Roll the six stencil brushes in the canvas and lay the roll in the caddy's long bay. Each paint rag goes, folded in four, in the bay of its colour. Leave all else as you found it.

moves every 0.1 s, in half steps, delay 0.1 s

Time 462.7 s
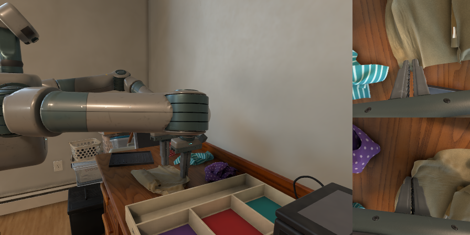C510 R509601454494599509416500446003e505516365 L487600484503600494415500447023e420500534

R496506498518500510500 L502488492511500506500
R496502498512500507500 L502492496
R496500503507500504500
hold
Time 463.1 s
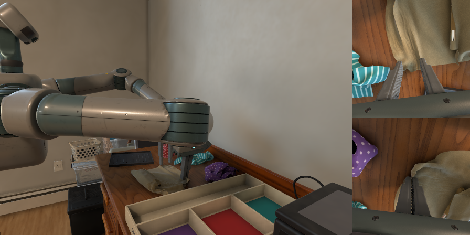C510 R509602454488598518416500446003e504520359 L488598483500600499415500447038e423498530

hold
hold
L498498499
L498500499
L498510495
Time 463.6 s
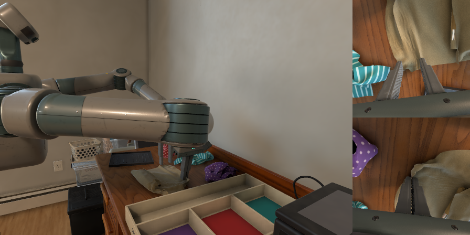C510 R509602454488597519416500446003e504520358 L488598483500600500415500447038e423498529

L499520493
L499526493
L499524497
L498514499
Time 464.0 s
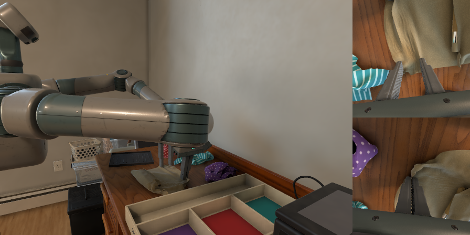C510 R509602454488597519416500446003e504520358 L488602482500600500415500447038e424501529

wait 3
R498498499
L497500501
L497504501
L497506501
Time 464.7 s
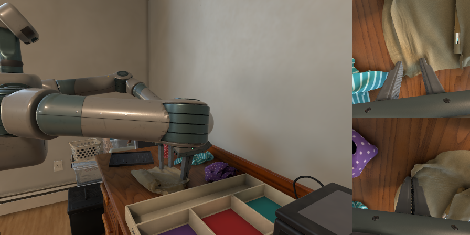C510 R509602454488597519416500446003e504520358 L488604482500600500415500447038e424501529

L497508501
hold
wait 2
L497506501
hold
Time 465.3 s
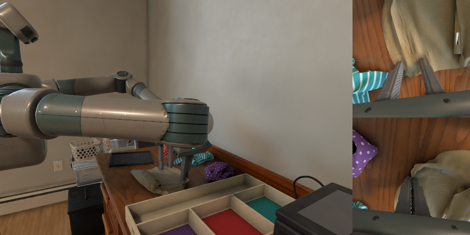C510 R509602454488597519416500446003e504520358 L488604482500600500415500447038e425502528

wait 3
L497506501500500500490
L497506501500500500490
L497506501500500500490
L497504501500500500490
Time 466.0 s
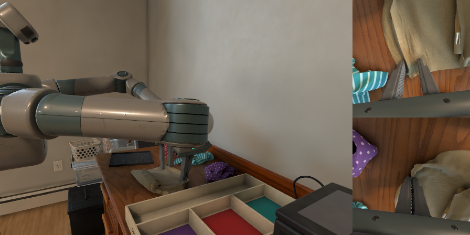C510 R509602454488597519416500446003e504520358 L488604482500600500415500447027e425502528

L496506500500500500490
L496506500500500500491
L496506500500500500491
hold
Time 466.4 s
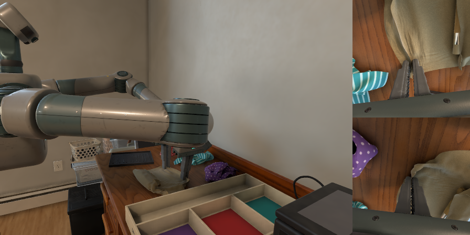C510 R509602454488597519416500446003e504520358 L488604482500600500415500447007e425502528

L497504501500500500495
L497506501
hold
hold
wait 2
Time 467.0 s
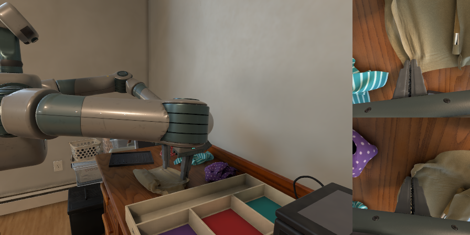C510 R509602454488597519416500446003e504520358 L488604482500600500415500447002e425502528

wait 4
R495488502498500499500 L494496499495500497500
R492476502496500498500 L491486500489500494500
R488460500 L488468500486500492500
R482446495 L485452499486500492500
R477436487 L480440491489500494500
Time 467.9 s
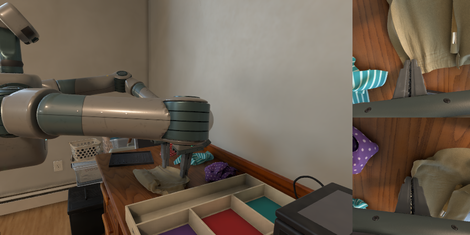C510 R508598454489598517416500446003e504517358 L487600482504600494415500447002e420500534

R471434482 L475436487e481464514
R464438478 L468440483e484456505
R457442474 L463444480
R448450469e492470473 L456452476
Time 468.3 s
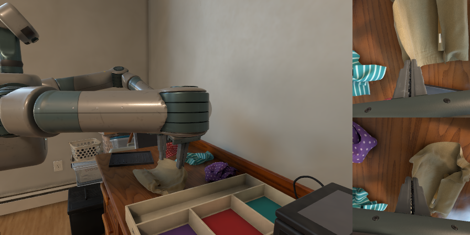C510 R503586451489598518416500446003e503512353 L483589479506599491415500447002e416491537

R441458466 L451460473
R439468462 L447470468
R437476461 L443480467
R438486459 L441486466
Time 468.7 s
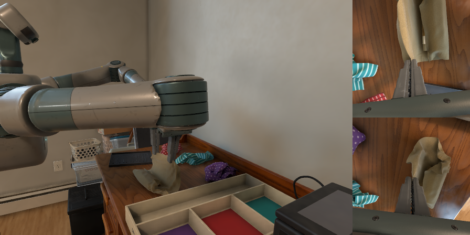C510 R492579444489598518416500446003e501508346 L474583474506599491415500447002e414485537

R438494459 L441494466e496480495
R441504463 L445502467e499484493
R447512468 L452510471e502490492
R459514475 L461514479
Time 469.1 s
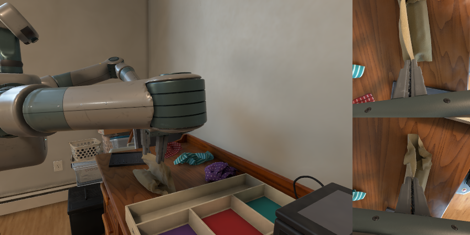C510 R482578437489598518416501446003e499508340 L464582468506599491415500447002e413482536

R470512484 L474512486
R484508491 L483506493
hold
L496500500
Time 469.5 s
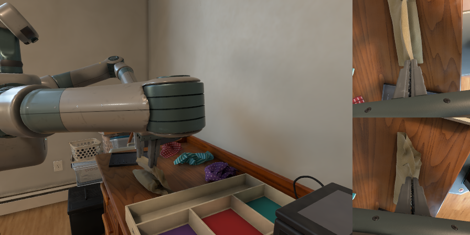C510 R477581434489598518416500446003e499509339 L460584465505599491415500447002e413482536

hold
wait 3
R496498500 L496500500
R489504496 L489504494503500495500
R479512488 L481508489508500490500
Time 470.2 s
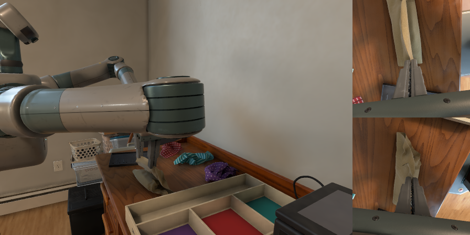C510 R477581434489598518416500446003e499509339 L460584465506599491415500447002e413481536

R469524481 L472516485511500483500
R462534477 L467522482515500476500
R462542477502500496500e496518491 L467532482517500473500
R466548479503500495500 L470536484518500471500
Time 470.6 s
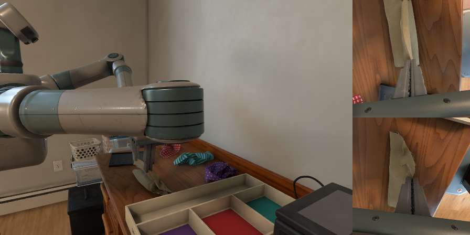C510 R472585431489598518416500446003e498511337 L456587463515599497416511447002e415478531

R472552485504500493500 L474542486519500469500
R477552487504500493500 L478540486519500469500e550520425
R486546492 L481536489517500473500
R489536494503500495500 L488528493513500480500
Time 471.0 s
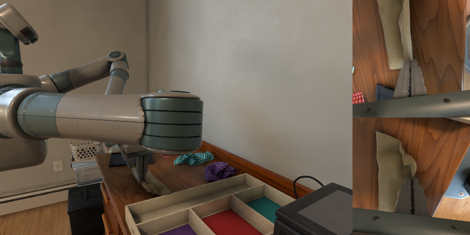C510 R467595428493598520416505446003e498517335 L451595459535593510421535450002e424479516

R495522497 L492516498507500488500
L496506500
hold
hold
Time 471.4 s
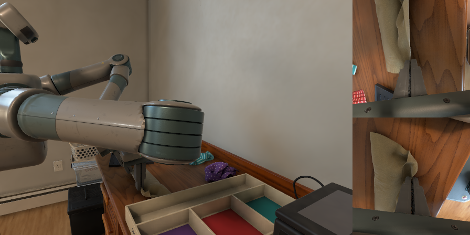C510 R467599427495598521416507447003e498519334 L450598459542590514424543452002e427482513

hold
R495502497497500501500 L492502498
R489506496495500502500 L489506496499500502500
R487510495493500501500 L485510494498500504500
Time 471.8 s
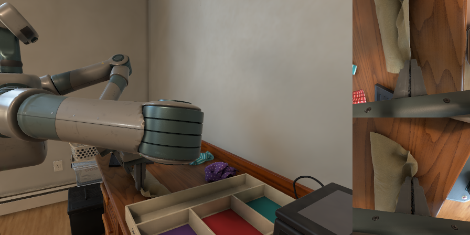C510 R466600427494598520416506447003e498519335 L449598458542590514424543452002e427483512

R487510495493500501500 L486512492497498505500
R491506495493500501500 L489508494
hold
hold
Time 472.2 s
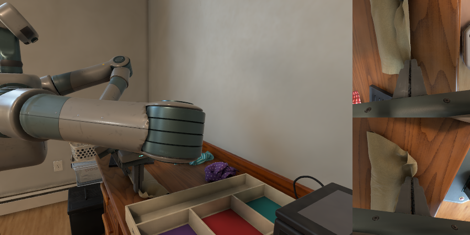C510 R464601426494598516416503446003e499520338 L448600457539591513423540451002e428484512

hold
hold
R492500498499500502517 L491500500497500505518
R487500495497500505500 L486502497493500512500
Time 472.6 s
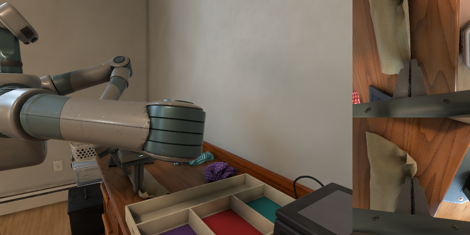C510 R464601426494599516416503446003e499520338 L447600457539591513423540451002e428484512

R480498491493500508500 L480504491487500520500
R475498487492500510500 L472504485483500527500e483492532
R468500483491500509500 L465504481482500529500
R463500480490500510500 L461500476484500530500
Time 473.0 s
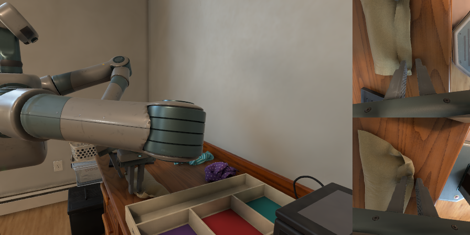C510 R462601424489599513416498446020e499520338 L444601456529596507419528448020e425484517

R460496478489500512500 L459498475487500525500
R464492478491500513500e503494504 L464496478490500518500
R476486485492500511500e500488500 L472490485493500512500e498504504
R490480490495500509500 L480482491492500510500e489492517
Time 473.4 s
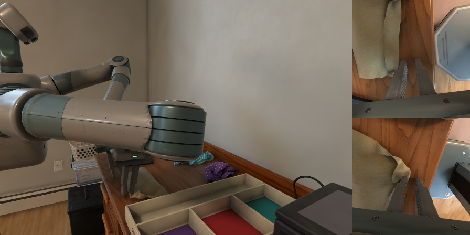C510 R455601421482598507416489447020e500520339 L438601451513599498416510447020e424483520

R498474495497500505500 L488474498492500510500
R501470494498500504500 L491470500492500510500
R503472495 L493472501495500509500
R500478496499500502500 L495476502
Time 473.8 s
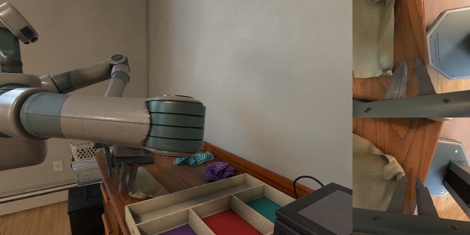C510 R454597419478597505417484447020e499517338 L435597450507600494416503446020e421481523

R499486497
L497494501
hold
hold
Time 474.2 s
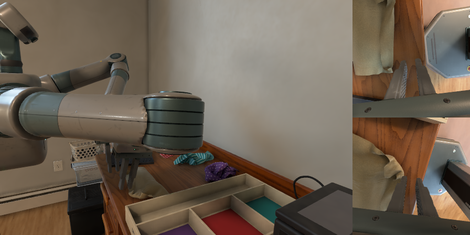C510 R455594418477597504417483447020e499516337 L435595450505600493416500446020e420479524

R513484501500500496540 L508482511500500500540
R531468501502500492540 L520466522500500500540
R555458507503500486540 L539458537498500499540
R574462515502498483526e497472494 L552462547500500500525
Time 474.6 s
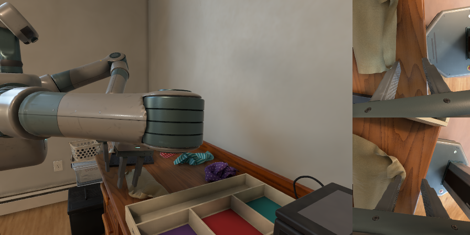C510 R458592418479598505416485447059e498514336 L437592452505600493416500446060e418478526

R589470526503498481500e499472506 L569470554
R593480530501500482500 L575480555500500500500
R582488529501500485500 L569488549e487516527
R563492526501500487500 L553492541e493510517
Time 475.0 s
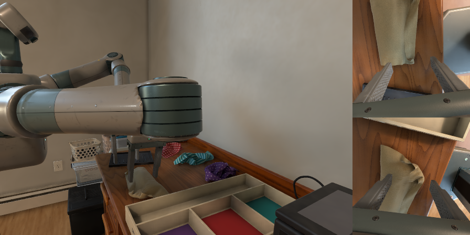C510 R475586423491599506416495446085e498509336 L450586462504600492416499446085e413479534

R535496515 L530496524e498508508
R514498508
hold
R497498501501500498500 L499498502
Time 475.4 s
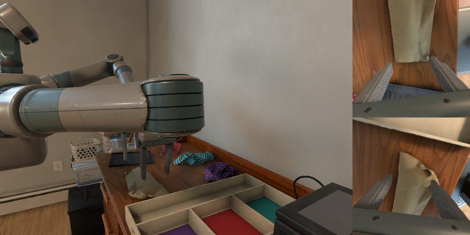C510 R482585425495600506416499446085e498509338 L456586466504600492416499446085e412479535

hold
hold
R497500501500500500491 L497500501500500500490
R497504501 L500504500
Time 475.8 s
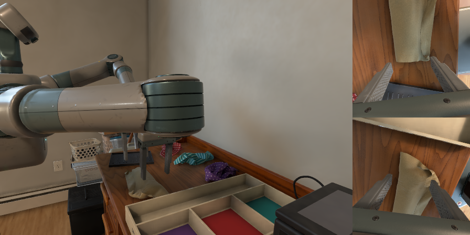C510 R482585425495600507416500446085e498509337 L456585466504600493416500446085e412479536

R500508500498500499500 L502508501502500501500
R500510500 L504510502
R500510500 L504510502504500502500
R497510501498500499500 L503510504
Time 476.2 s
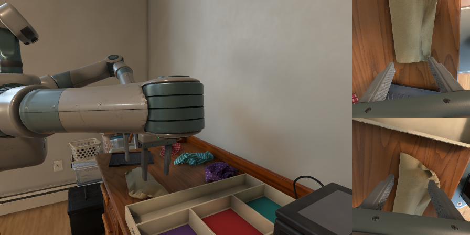C510 R482587425495600506416499446076e499509338 L456587466504600493416500446075e413480535

R497512501497500496500 L501512503
R498512499 L501512503502500501500
R498512499 L502512501
R498512499498500499500 L502512501504500502500
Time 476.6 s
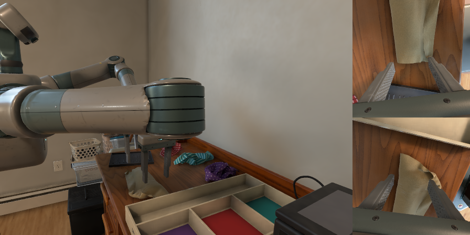C510 R482589425497600505416500446076e499511339 L457589467503600495416499446075e415482534

R500512500 L500512500
R500512500496500498500 L500512500504500502500
R500512500 L499512502
R497510501 L501512503502500501500
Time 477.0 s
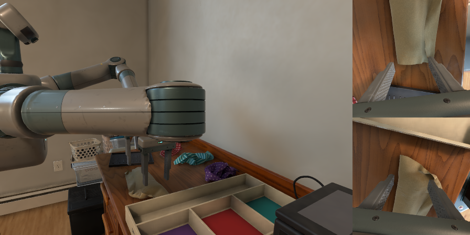C510 R482592425497600504416500446076e500512341 L458592467501600497416499446075e417484532

R498510499498500499500 L501512503503500499500
R498512499 L502512501
R498512499 L500512500502500501500
R497512501 L500512500
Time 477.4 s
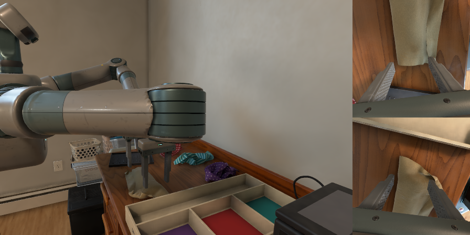C510 R482594425498600503416500446076e500513341 L458594467501600498416500446075e418485531

R497512501 L498512499
R497512501 L497512501e506504494
R497512501 L497512501e505504496
R498512499 L499512502
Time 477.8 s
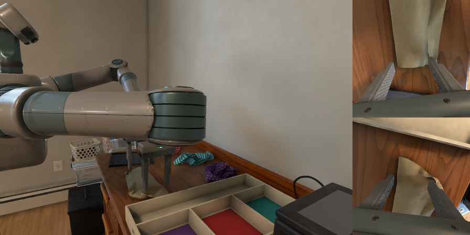C510 R482597425498600502416499446076e500514341 L458597467500600498416499446075e419486531

R498512499 L499512502
R497512501 L499512502
R497512501 L498512499
R497510501 L498512499
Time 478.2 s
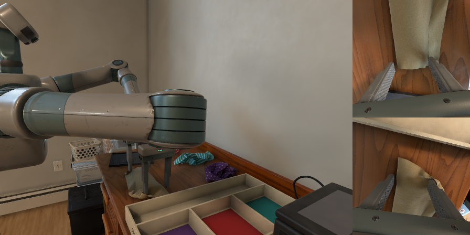C510 R482600425498600502416499446076e500516342 L459599467500600498416499446075e420488530

R498510499 L498512499
R498510499 L497512501
R497510501 L497510501
R497506501 L496506500
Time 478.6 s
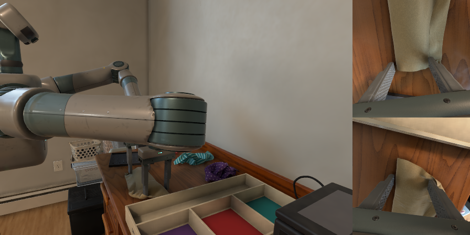C510 R482602425498600503416500446076e500517342 L459602467500600498416499446075e420489530

hold
hold
hold
R497500501 L499500497
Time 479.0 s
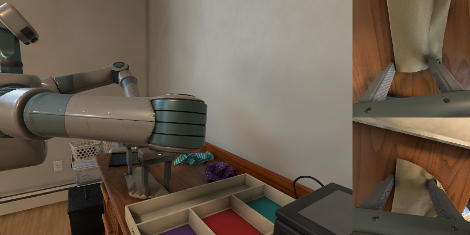C510 R482603425498600503416499446076e500517342 L459602467500600498416499446075e420490530

R497502501 L500502496
hold
hold
R497500501
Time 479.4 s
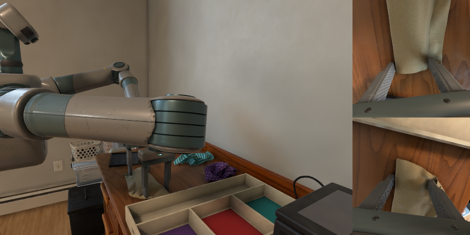C510 R482603425498600503416499446076e500518342 L459603467500600498416499446075e421490529

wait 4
L499500502
R498500499 L499502502
R498502499 L497504501
hold
R497502501 L498502499
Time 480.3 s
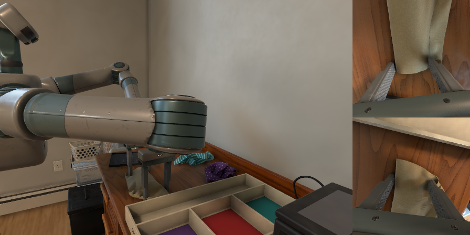C510 R482603425498600503416499446076e500518342 L459603467500600498416499446075e421490529

L498502499
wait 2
L497502501501500498500
R497502501501500498460 L497502501501500498460
hold
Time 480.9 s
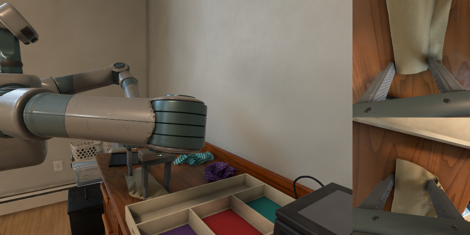C510 R482604425498600502416499446072e500518342 L459604466500600498416499447058e421491529

hold
hold
R500500500501500498497
hold
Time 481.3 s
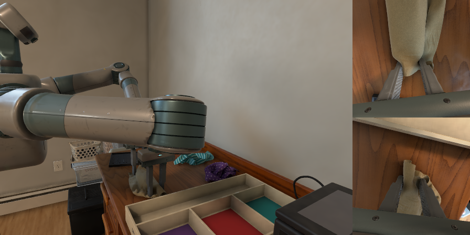C510 R482603425498600502416499446033e500518342 L459603466500600498416499447035e421491529

L499500502
R499502502
hold
L499502502
R497500501500500500505
hold
R497500501500500500497
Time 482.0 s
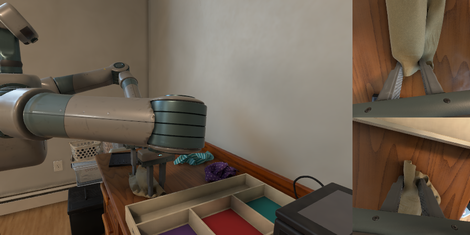C510 R482603425498600502416500446038e500518342 L459603466500600498416499447035e421491529

hold
hold
hold
hold
R499500502501500498490 L500502500501500498490
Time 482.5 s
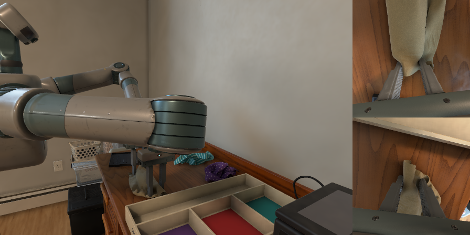C510 R482603425498600502416499446036e500518342 L459603466500600498416499447035e421491529

R499500502501500498490 L501502498501500498490
R499502502500500500490 L502500496501500498490
R496502503500500500490 L503502495500500500490
R496502503500500500492 L505502496500500500492
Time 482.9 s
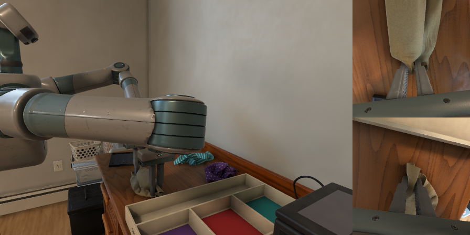C510 R482603425498600502416500446016e500518342 L459603466500600499415500447016e422491529

R496500503500500500492 L502500496500500500492
R497500501500500500495 L501502498501500498492
hold
R497502501
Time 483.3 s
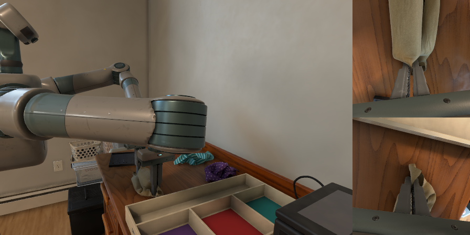C510 R482603425498600502416500446004e501518342 L460603465500600499415500447007e422491528

hold
hold
hold
hold
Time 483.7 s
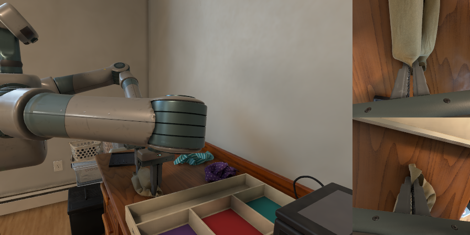C510 R482603425498600503416500446004e501518342 L460603465500600499415500447007e422491528

hold
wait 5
L497498501
hold
hold
